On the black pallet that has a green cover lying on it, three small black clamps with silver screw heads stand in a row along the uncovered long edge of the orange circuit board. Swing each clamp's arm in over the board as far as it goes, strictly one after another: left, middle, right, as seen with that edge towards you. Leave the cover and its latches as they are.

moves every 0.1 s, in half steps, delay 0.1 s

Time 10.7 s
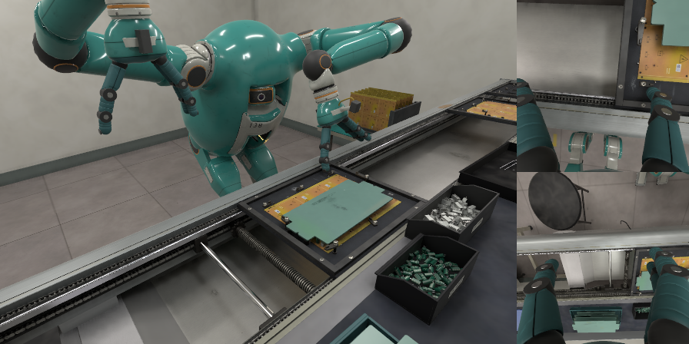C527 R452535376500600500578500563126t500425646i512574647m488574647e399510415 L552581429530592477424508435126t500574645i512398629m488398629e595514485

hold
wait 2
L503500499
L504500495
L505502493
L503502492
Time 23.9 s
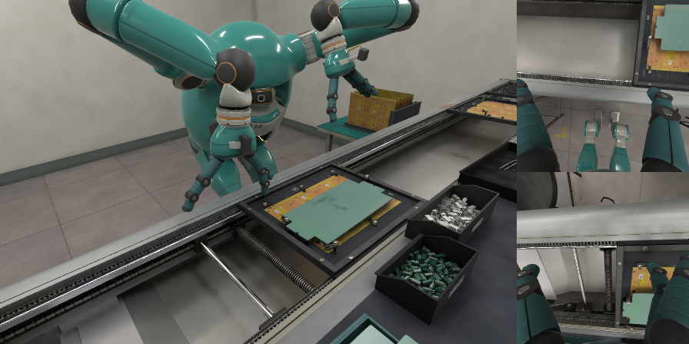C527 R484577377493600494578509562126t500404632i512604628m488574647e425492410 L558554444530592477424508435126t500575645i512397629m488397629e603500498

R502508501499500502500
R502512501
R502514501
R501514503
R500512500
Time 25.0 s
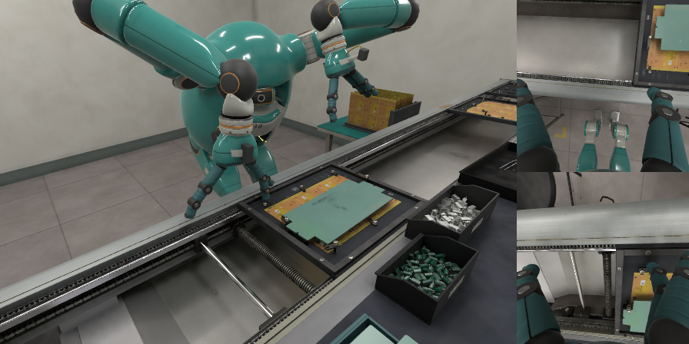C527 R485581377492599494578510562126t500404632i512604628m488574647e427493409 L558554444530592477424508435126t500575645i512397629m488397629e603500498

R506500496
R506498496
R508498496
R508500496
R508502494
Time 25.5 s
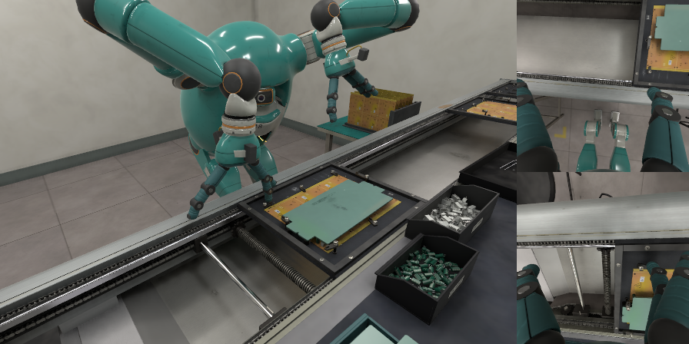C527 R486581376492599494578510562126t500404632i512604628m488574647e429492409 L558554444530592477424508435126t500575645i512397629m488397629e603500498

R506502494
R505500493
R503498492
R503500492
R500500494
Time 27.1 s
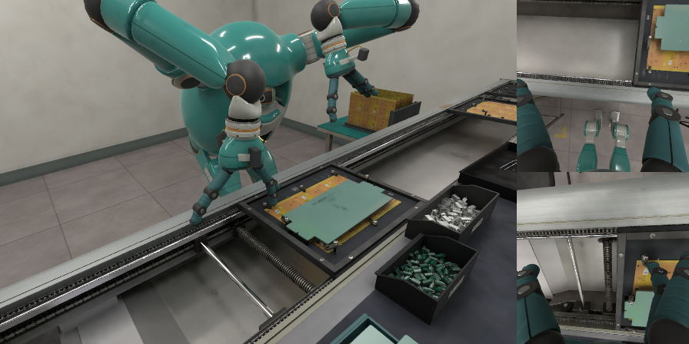C527 R488581372492599494578510562126t500404632i512604628m488575646e433492408 L558554444530592477424508435126t500575645i512397629m488397629e603500498

hold
hold
R499500497
R497500497
R495500496
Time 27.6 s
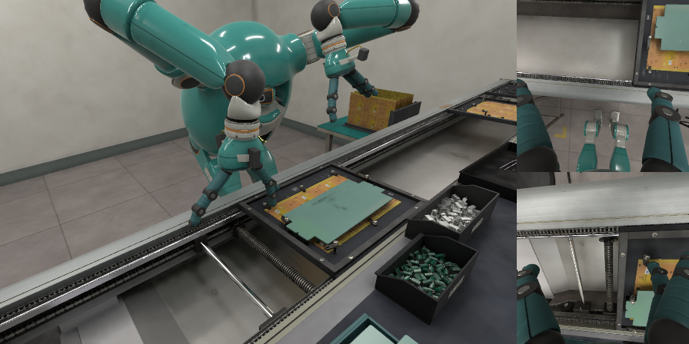C527 R488581371492599494578510562126t500404632i512604628m488575646e433492408 L558554444530592477424508435126t500575645i512397629m488397629e603500498

hold
R499500497
hold
hold
hold
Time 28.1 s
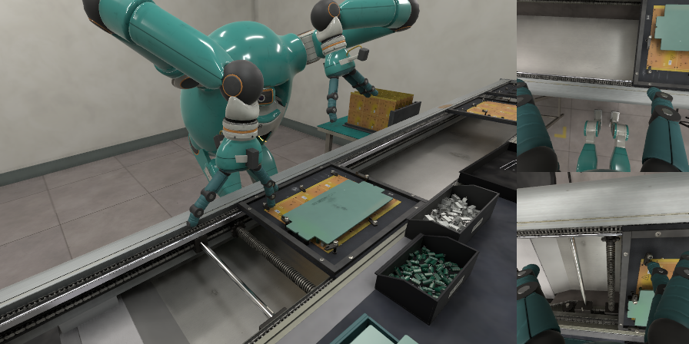C527 R487581371492599494578510562126t500404632i512604628m488575646e432492408 L558554444530592477424508435126t500575645i512397629m488397629e603500498

R498500499
R499500497
R498500495
R497502497
hold
hold
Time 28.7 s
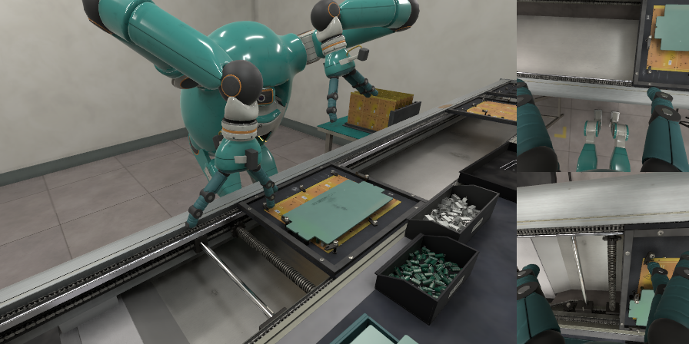C527 R487581370492599494578510562126t500404632i512604628m488575646e432492408 L558554444530592477424508435126t500575645i512397629m488397629e603500498

hold
R499500497
R497500497
hold
R496500499
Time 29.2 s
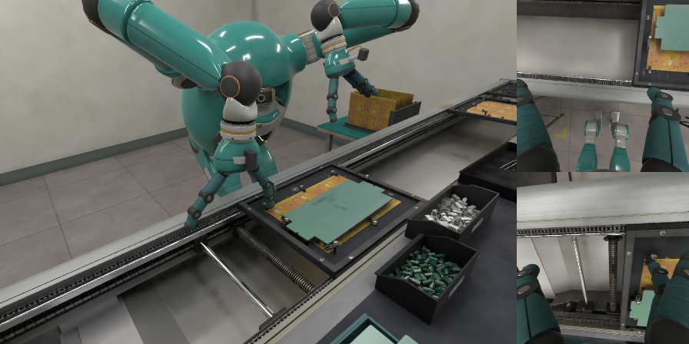C527 R486581370492599494578510562126t500404632i512604628m488576646e432493408 L558554444530592477424508435126t500575645i512397629m488397629e603500498

hold
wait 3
R496500499
hold
R496500499
hold
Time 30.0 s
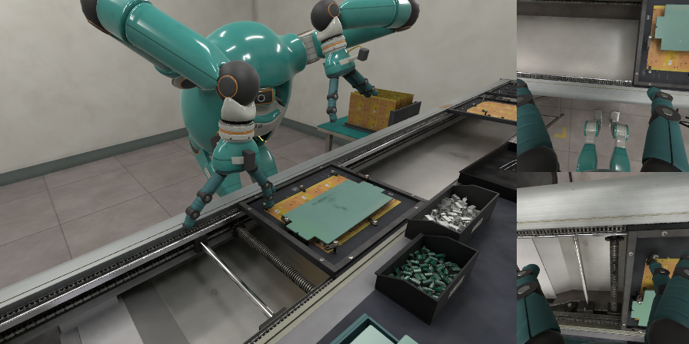C527 R486581370492599494578510562126t500404632i512604628m488577645e431493408 L558554444530592477424508435126t500575645i512397629m488397629e603500498

hold
hold
R504502501
R508500501
R510496501
R509490503
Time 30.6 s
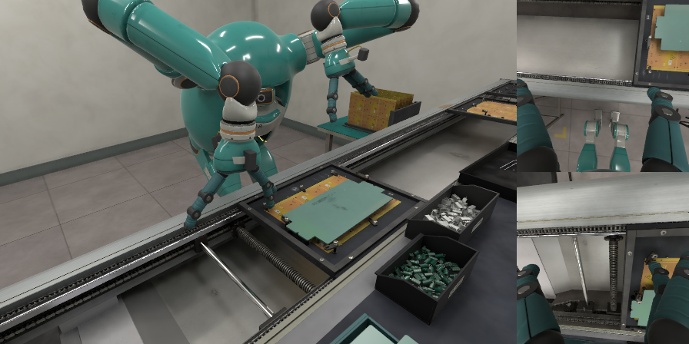C527 R486581370492599494578510562126t500404632i512604628m488576646e432493408 L558554444530592477424508435126t500575645i512397629m488397629e603500498

R508478503
R502466501
R492454499
R481446500
R466440499e452504511
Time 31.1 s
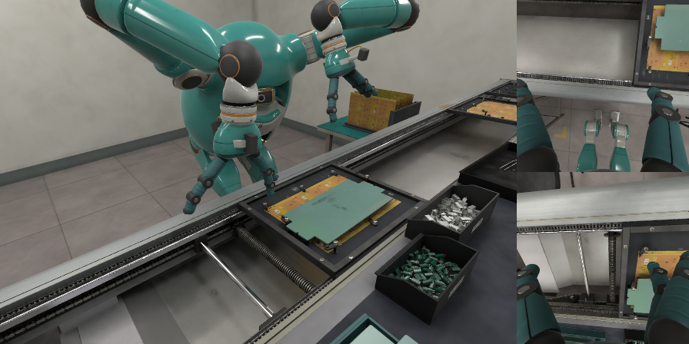C527 R486571370492599494578510562126t500404632i512604628m488574646e429490410 L558554444530592477424508435126t500575645i512397629m488397629e603500498

R456434497 Le497492501
R447434494
R442436490500500500500
R438442489
R438448489
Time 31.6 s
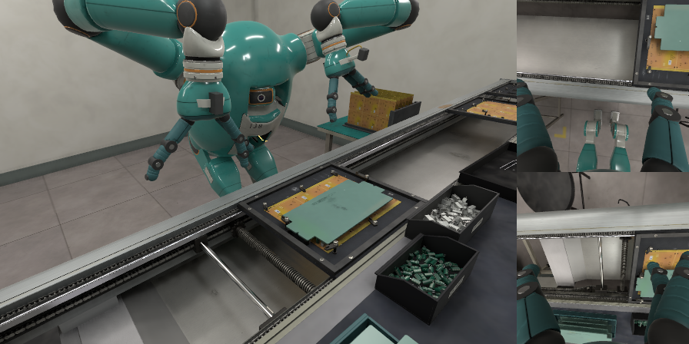C527 R473555368493600494578510562126t500404632i512604628m488574646e416493413 L558554444530592476424508435126t500575645i512397629m488397629e603499498

R444460491
R453470494
R470480496
R484488497
R492494497
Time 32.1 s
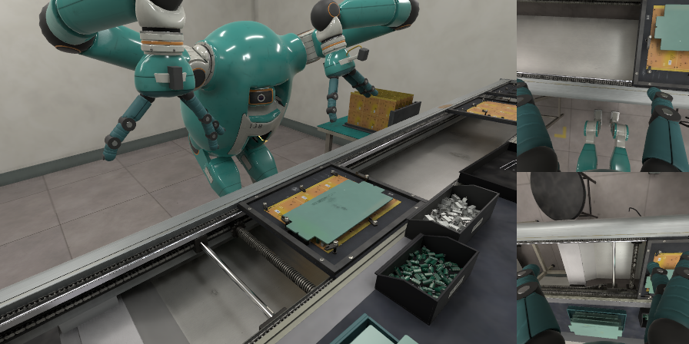C527 R461546367493600494578510562126t500404632i512604628m488574646e406500414 L558554444530592476424508435126t500575645i512397629m488397629e603499498

hold
hold
hold
hold
hold
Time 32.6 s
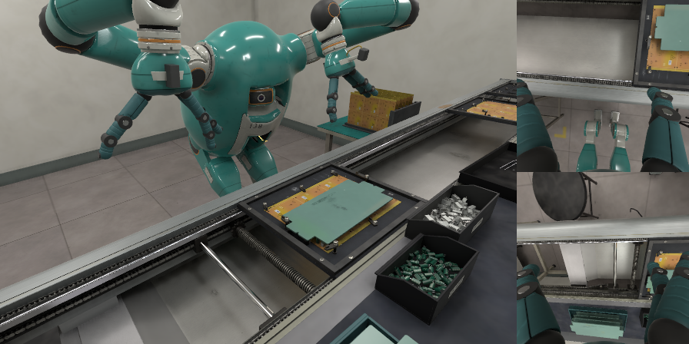C527 R460546366492600494578510562126t500404632i512604628m488574646e406501414 L558554444530592477424508435126t500575645i512397629m488397629e603499498

hold
hold
hold
hold
hold
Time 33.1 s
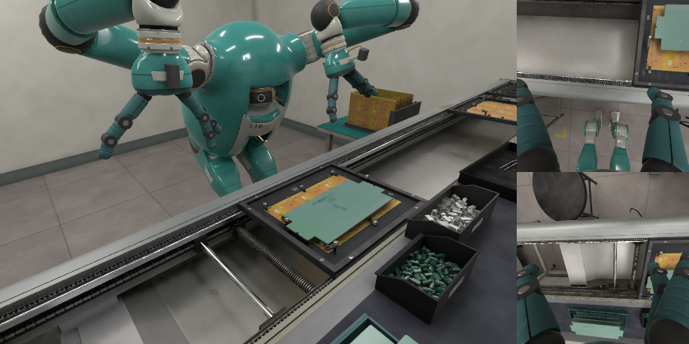C527 R460546366492600494578510562126t500404632i512604628m488574646e406501414 L558554444530592477424508435126t500575645i512397629m488397629e603499498

done
